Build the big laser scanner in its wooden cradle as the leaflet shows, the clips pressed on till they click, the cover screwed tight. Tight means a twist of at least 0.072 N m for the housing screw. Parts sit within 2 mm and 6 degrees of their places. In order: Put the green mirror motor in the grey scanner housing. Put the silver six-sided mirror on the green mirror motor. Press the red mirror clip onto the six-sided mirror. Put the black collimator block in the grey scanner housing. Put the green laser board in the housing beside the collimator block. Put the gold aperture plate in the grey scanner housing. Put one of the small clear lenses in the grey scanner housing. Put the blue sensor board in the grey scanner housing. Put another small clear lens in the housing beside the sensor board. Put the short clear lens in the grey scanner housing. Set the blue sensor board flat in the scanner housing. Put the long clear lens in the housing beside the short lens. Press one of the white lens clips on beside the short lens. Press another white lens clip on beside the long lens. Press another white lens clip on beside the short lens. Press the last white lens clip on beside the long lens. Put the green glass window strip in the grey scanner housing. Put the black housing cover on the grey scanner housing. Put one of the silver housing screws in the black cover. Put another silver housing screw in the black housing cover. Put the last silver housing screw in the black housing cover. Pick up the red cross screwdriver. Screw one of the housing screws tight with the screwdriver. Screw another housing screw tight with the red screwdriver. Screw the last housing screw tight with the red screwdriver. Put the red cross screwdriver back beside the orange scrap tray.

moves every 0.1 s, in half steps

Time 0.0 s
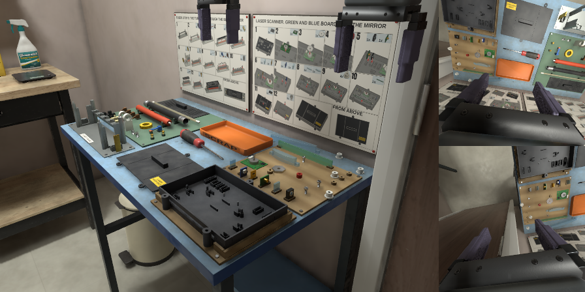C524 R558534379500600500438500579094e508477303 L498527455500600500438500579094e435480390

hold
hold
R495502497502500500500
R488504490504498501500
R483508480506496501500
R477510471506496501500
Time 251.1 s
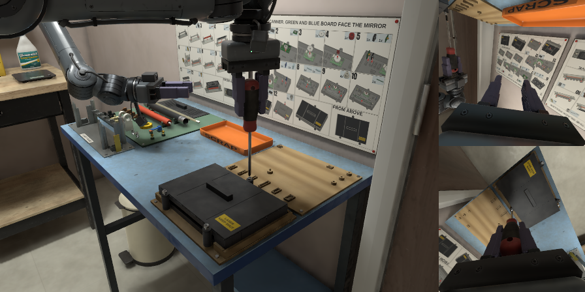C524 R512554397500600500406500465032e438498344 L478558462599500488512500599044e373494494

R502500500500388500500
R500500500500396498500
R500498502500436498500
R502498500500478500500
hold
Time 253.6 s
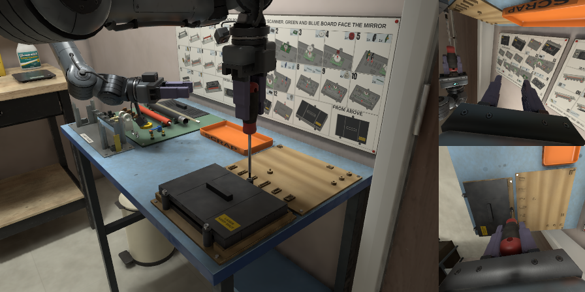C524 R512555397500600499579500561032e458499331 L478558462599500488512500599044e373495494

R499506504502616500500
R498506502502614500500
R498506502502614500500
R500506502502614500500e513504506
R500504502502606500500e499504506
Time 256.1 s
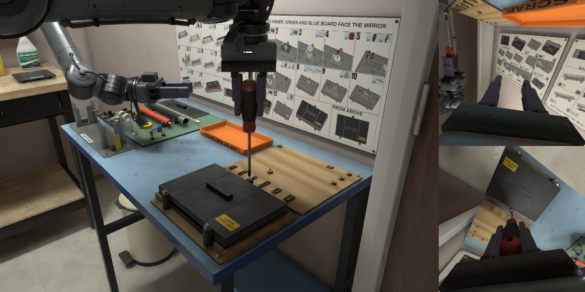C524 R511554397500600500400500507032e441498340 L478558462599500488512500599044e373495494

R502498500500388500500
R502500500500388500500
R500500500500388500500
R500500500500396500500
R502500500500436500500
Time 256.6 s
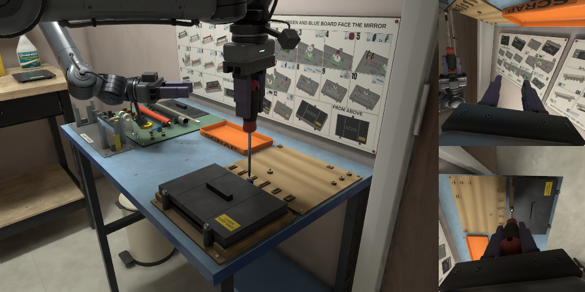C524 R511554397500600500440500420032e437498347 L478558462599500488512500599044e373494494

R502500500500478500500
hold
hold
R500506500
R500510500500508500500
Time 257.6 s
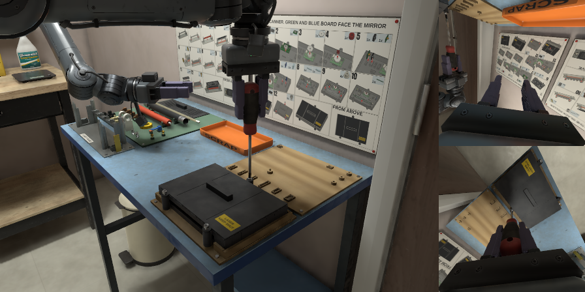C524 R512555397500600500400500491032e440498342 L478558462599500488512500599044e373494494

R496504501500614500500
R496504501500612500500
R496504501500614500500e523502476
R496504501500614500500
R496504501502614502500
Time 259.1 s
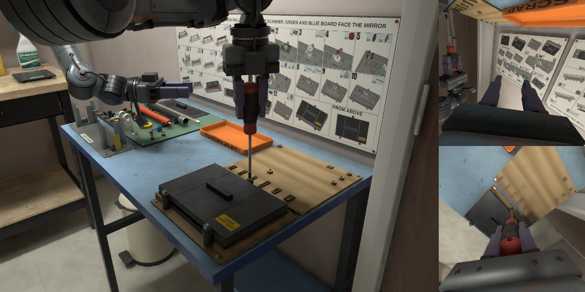C524 R512555397500600500600500491032e466499330 L478558462599500488512500599044e373494494

R498504502502614500500e513504504
R500502502502606500500
R500496502502566500500e508500499
R498490502502516500500
R498490502502456500500
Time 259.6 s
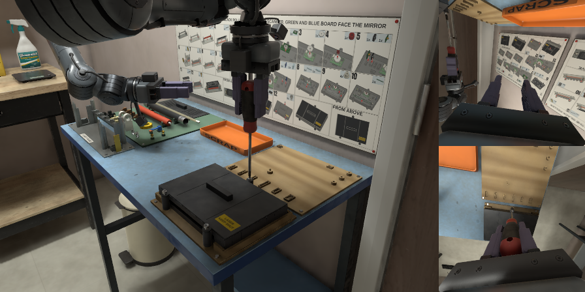C524 R512554397500600500586500450032e469499329 L478558462599500488512500599044e373495494

R498496502500412500500
R498498502500392500500
R498500500500388500500
R498500500500388500500
R498500500500388500500
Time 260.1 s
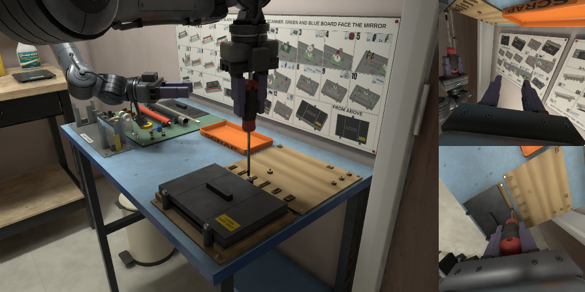C524 R511554398500600500588500548032e460499330 L478558462599500488512500599044e373495494

R500498498500388500500
R498500498500388500500
R500500498500388500500
R500500498500388500500
R500500498500388500500
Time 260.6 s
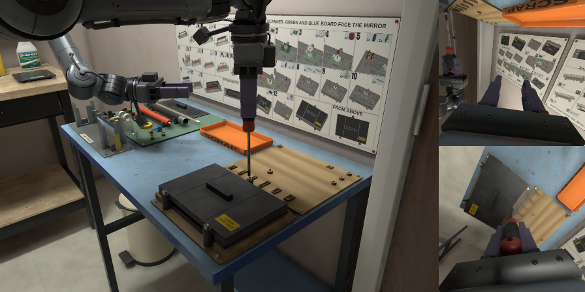C524 R511554397500600500500500600032e451498332 L478558462599500488512500599044e373495494

R500500498500388500500
R500498500500388500500
R500498500500388500500
R500500498500388500500
R502500498500388500500
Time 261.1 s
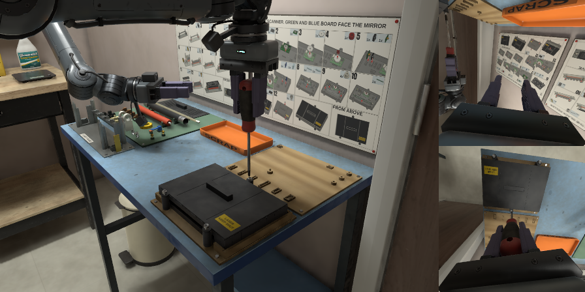C524 R511554397500600500412500548032e443498337 L478558462599500488512500599044e373495494

R502500498500388500500
R502500500500388500500e485500519
R502500500500388500500
R502500500500388500500
R502500500500388500500
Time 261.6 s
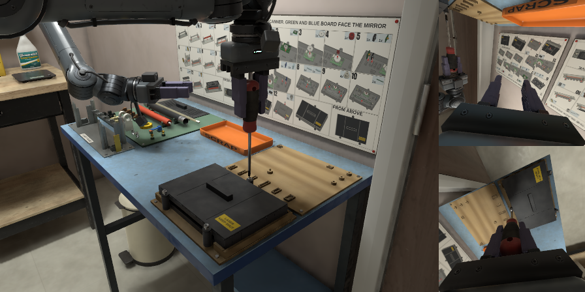C524 R511554397500600500416500446032e438498343 L478558462599500488512500599044e373495494

R502500500500396500500
R500498502500436500500
R500498502500478500500
hold
hold
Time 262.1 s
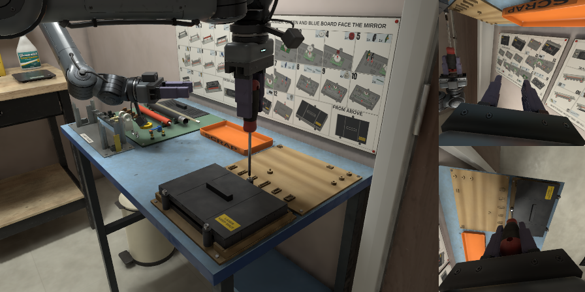C524 R512554397500600500443500418032e437498347 L478558462599500488512500599044e373495494

R502500498
R502502498
hold
hold
hold
R502506500
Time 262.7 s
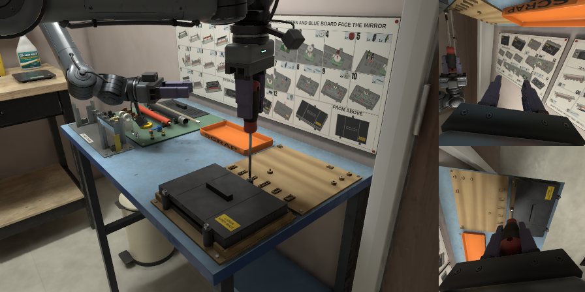C524 R512554396500600500443500418032e437498347 L478558462599500488512500599044e373495494

R502512500500506500500
R500508500500540500500
R498504500500578500500
R498504498500596498500
R496504501500600498500
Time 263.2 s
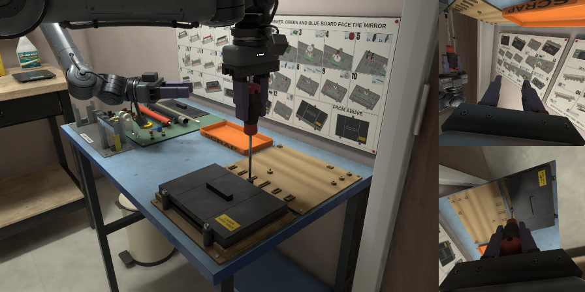C524 R512555396500600500411500454032e439498344 L478558462599500488512500599044e373495494

R496504501500600500500
R498504500502598500500
R496504501500600500500
R496504501500600500500
R496504503500598500500e525500476
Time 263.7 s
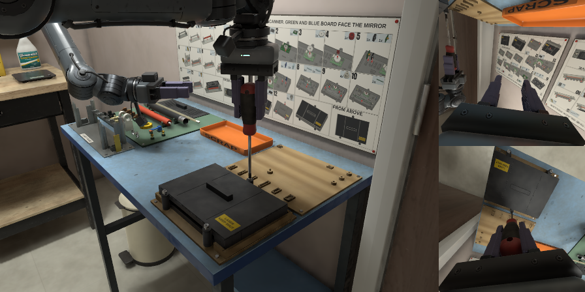C524 R511555396500600500410500544032e442498338 L478558462599500488512500599044e373495494

R496504503500600500500
R498504502500600500500
R498504502500600500500
R498504502502600500500
R498504502502600500500
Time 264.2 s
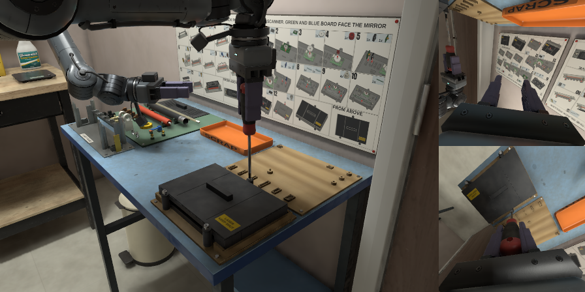C524 R511555397500600500483500599032e450498333 L478558462599500488512500599044e373495494

R498504502500600500500
R499504504500592500500
R498504502502558500500
R498504500502520500500
hold
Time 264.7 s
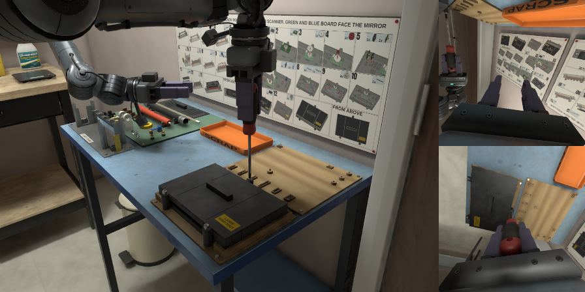C524 R511555397500600500544500590032e455499331 L478558462599500488512500599044e373494494

hold
R499504504500526500500
R499504504500550500500
R498504502502558500500
R500504502502560500500
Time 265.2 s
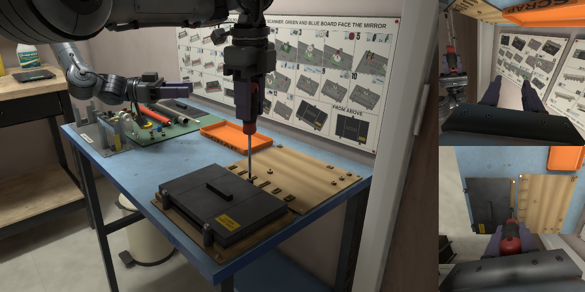C524 R511555397500600499569501573032e459499331 L478558462599500488512500599044e373495494

R500504502502560500500
R500504500502562500500
R500504500502560500500
R498504500502560498500
R499504504500560498500
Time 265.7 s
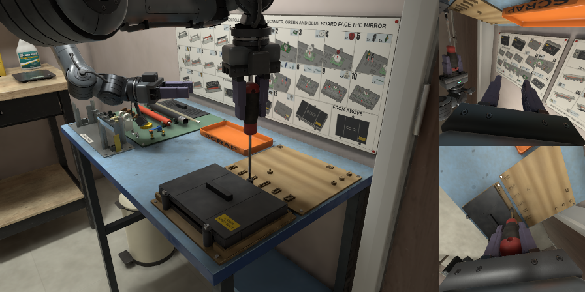C524 R512555397500600500597500525032e462499331 L478558462599500488512500599044e373494494

R501504504500562500500
R500504500502562500500
R498504500502562498500
R498504500502562498500e499502504
R500504500502560500500
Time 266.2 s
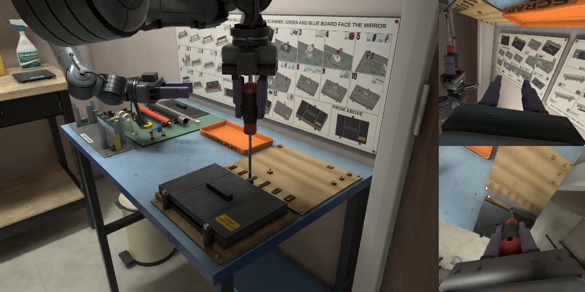C524 R512555397500600500595500469032e467499330 L478558462599500488512500599044e373494494

R500504502500546500500e493502505
R500504502500532500500
R500500500500496500500e500500500
hold
hold
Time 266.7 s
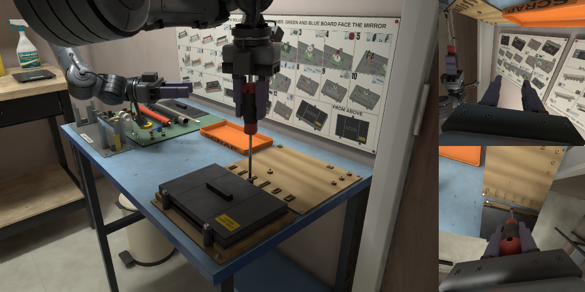C524 R512555397500600499589500455032e468499330 L478558462599500488512500599044e373494494

hold
hold
R500500500500518500500e492500501
R500500500500538500500
R499500496502546500500
R500500498502548500500e492500501
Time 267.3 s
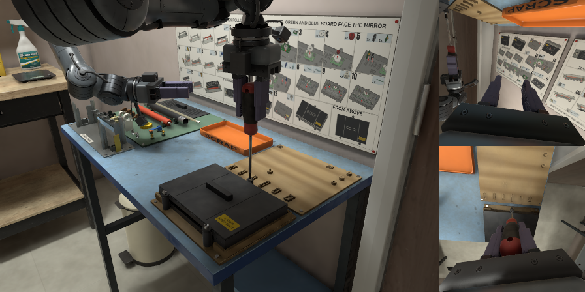C524 R512555397500600500578500437032e467499330 L478558462599500488512500599044e373494494

R500500500500548500500e496500501
R500500500500546500500
R500500500500538500500
R500500500500526500500
R500500500500520500500
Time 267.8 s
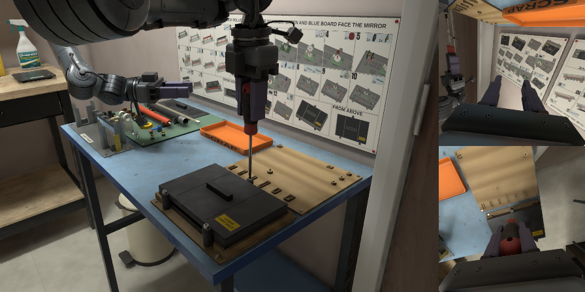C524 R512555397500600500552500415032e468499330 L478558462599500488512500599044e373494494

R500500500500520500500
R500500500500520500500
R500500500500520500500e494500501
hold
hold
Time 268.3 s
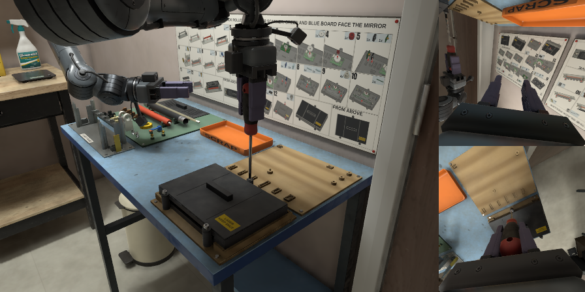C524 R512555397500600500540499408032e468499330 L478558462599500488512500599044e373494494

hold
R502498500500496502500
R498498500500490500500
R500494500500490500500
R502492500500492502500
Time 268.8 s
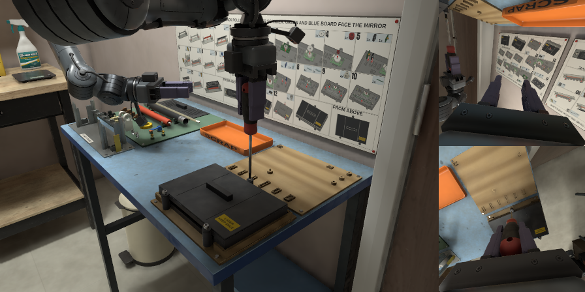C524 R512555397500600500545499411032e468499330 L478558462599500488512500599044e373494494

R502492502
R500490500500492500500
R498488500500468500500
R495484497502440500500
R495482495502418500500
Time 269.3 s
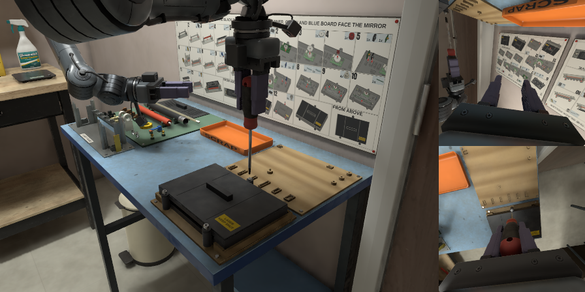C524 R512552397500600500566500425032e468498328 L478558462599500488512500599044e373494494

R491484493502406498500
R491490497500402498500
R495494497500402500500
R495498497500402500500
R493500497500402500500
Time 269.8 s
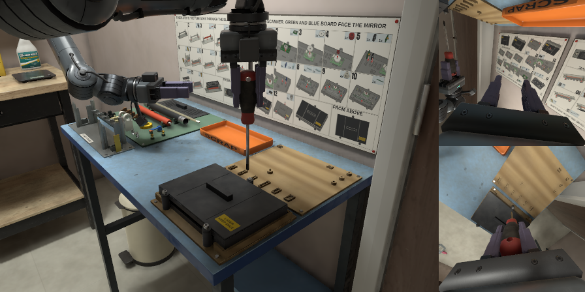C524 R510549395500600500600500507032e461497326 L478558462599500488512500599044e373494494

R493500495500402498500
R493500495500402498500
R495500495500400500500
R496498499498400500500
R495498497500402500500
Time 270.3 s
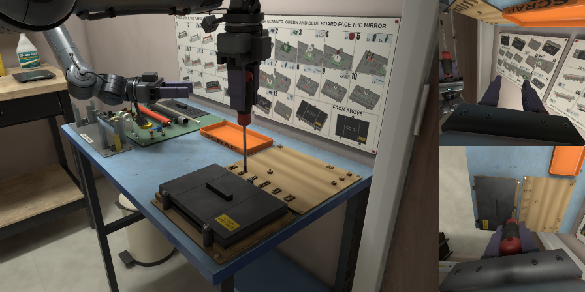C524 R508549394501600500553500585032e452496327 L478558462599500488512500599044e373494494

R495500495500402500500
R491500495500402500500
R493500495500402498500
R493500495500402498500
R493500497500402500500
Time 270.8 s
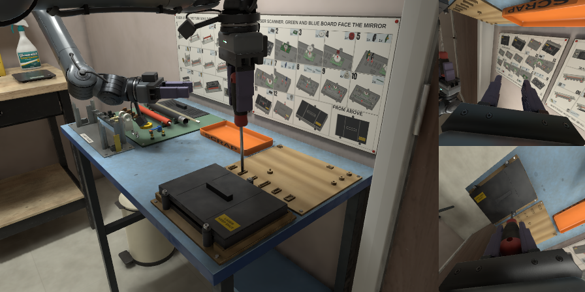C524 R507549393501600501462500593032e442494329 L478558462599500488512500599044e373494494

R495500497500402500500
R492500499498402498500
R491500497498400498500
R495500493500400500500
R495500497500402502500
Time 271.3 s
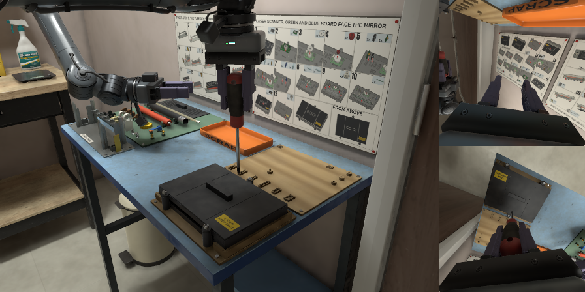C524 R505549392501600501403500524032e435493334 L478558462599500488512500599044e373494494

R495498497500402500500
R495498495500402498500
R493500495500402500500
R493500495500400500500
R495500497500402500500
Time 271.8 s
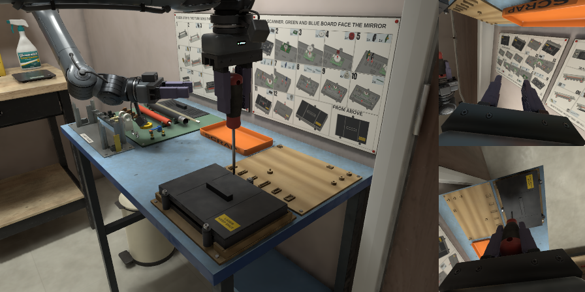C524 R503549391500600501424501435032e428492341 L478558462599500488512500599044e373494494

R493500495500402498500
R493500497500402498500
R495498497500406500500e491498506
R495498497500412500500
R495500497500430500500
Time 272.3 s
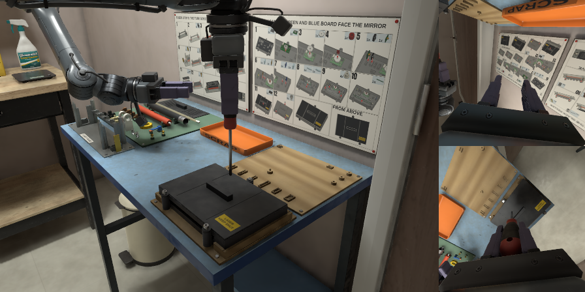C524 R502549390500600501503501400032e425492344 L478558462599500488512500599044e373495494

R497500496500454500500e500498498
R498500498500478500500
R500500498500492500500
hold
hold
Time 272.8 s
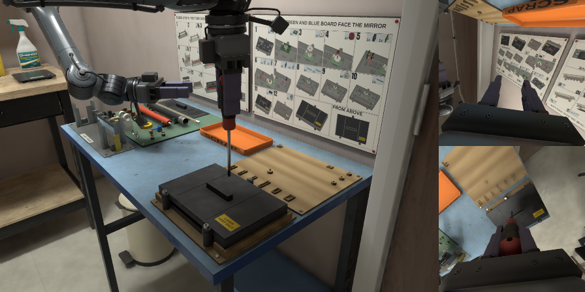C524 R501549389500600501525501403032e424491344 L478558462599500488512500599044e373494494

hold
hold
Re510500474
hold
hold
hold
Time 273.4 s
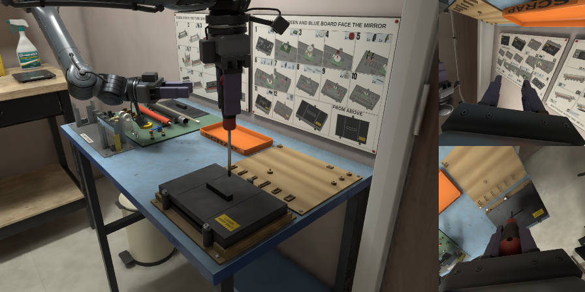C524 R501549389500600501525501403032e426491341 L478558462599500488512500599044e373495494

hold
hold
B498499500
B490494500
B478486501
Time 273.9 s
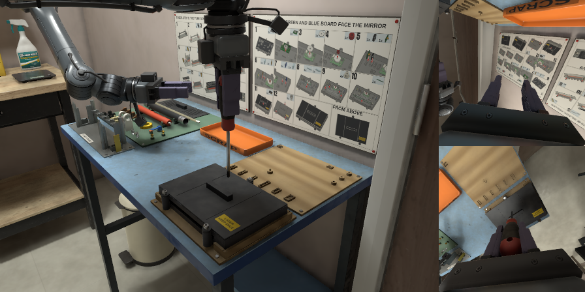C524 R500549387500600501525501403032e425491339 L477558460599500488512499599044e373495493

B466478501
B457472501
B454471501
B458473501
B466479501
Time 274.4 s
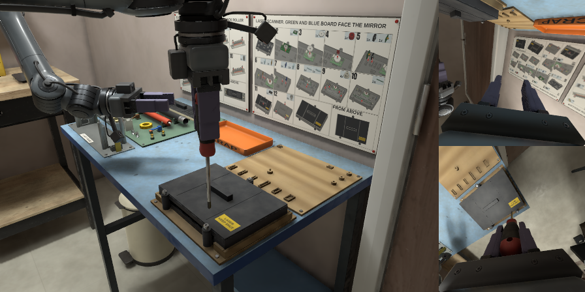C524 R491550361500600501525501403032e417491315 L467558434599500488512500599044e364495468

B479486501
B492495500
hold
hold
hold
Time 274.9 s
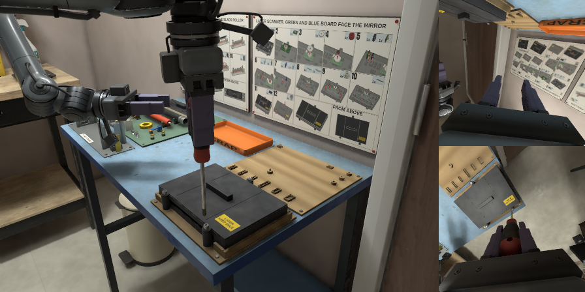C524 R490549358500600501525501403032e415491308 L466558430599500488512500599044e362495462

hold
hold
R500500500
R500506498
R500512498
R500514502498500500500
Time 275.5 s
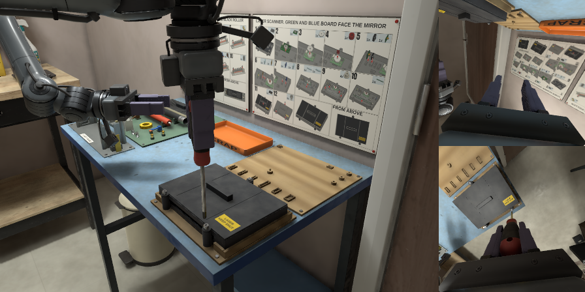C524 R490551357500600501525501403032e415491308 L466558430599500488512500599044e362495462

R501512504
hold
R500502500
hold
hold
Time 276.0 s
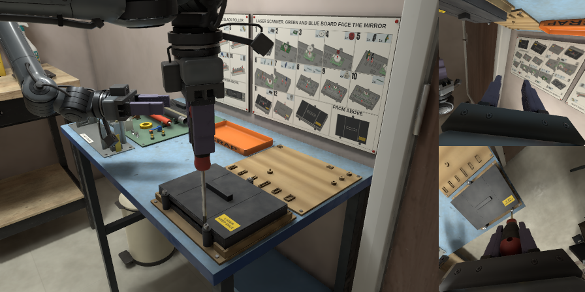C524 R490553357500600500525500403032e417492307 L466558430599500488512500599044e362495462

R502502500
R502504502
hold
hold
hold
R500506500
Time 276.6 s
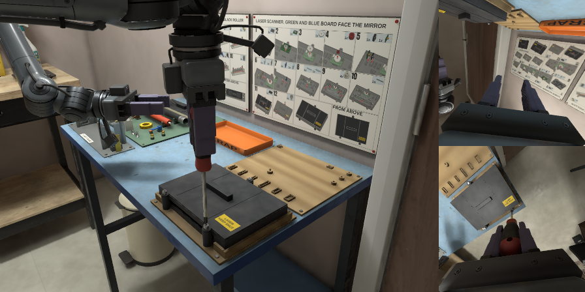C524 R491553358500600500525500403032e417492307 L466558430599500488512500599044e362495462

R500512500500508500500
R502510498500546500500
R498506498500590500500
R496506499500610498500
R498506498500614500500
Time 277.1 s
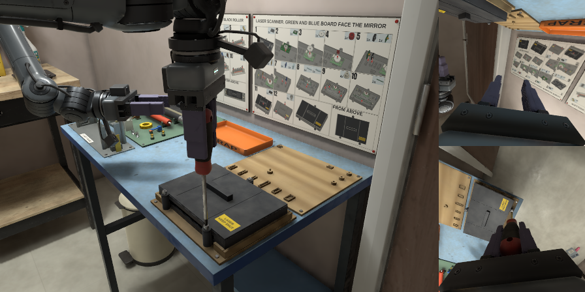C524 R490554357500600500460500408032e419492302 L466558430599500488512500599044e362495462

R496506499500614500500
R496504499500612500500
R496504499500612500500
R494506501500614500500e529502477
R498506500500614502500
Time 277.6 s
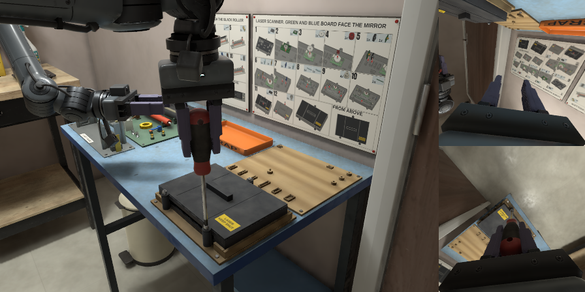C524 R490554357501600500400501491032e425491295 L466558430599500488512500599044e362495462

R498506500500614502500
R494506501500614500500
R494506501500612500500
R498506500500612502500
R498506502500614502500
